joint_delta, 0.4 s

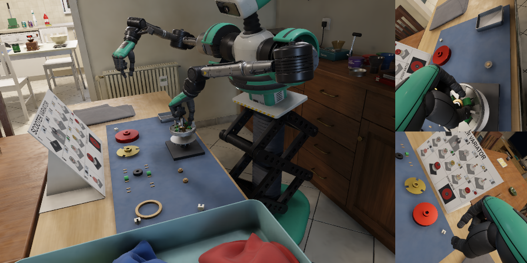R joints 83 86 -49 115 92 -74 10, 490 -329 262, 0 0 -100, 94 34 0, 7, tips 15 31 124, 15 63 125, 6 43 74, -10 40 66, -21 39 59. L joints 116 43 -107 124 88 -45 12, 406 -4 121, -2 5 -100, -34 94 6, 9, tips 15 -29 124, 16 -62 126, 7 -45 63, -10 -43 56, -22 -42 51. Torso joints 176. Base. Camera 913 922 572, -47 -78 -43, -84 54 -6

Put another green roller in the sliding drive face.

R500500500500500500500499t500500500i500499500m500500500r500500499l499500499 L522504517493533479499502t502502501i500501500m500500500r500500500l500500500 B500500500
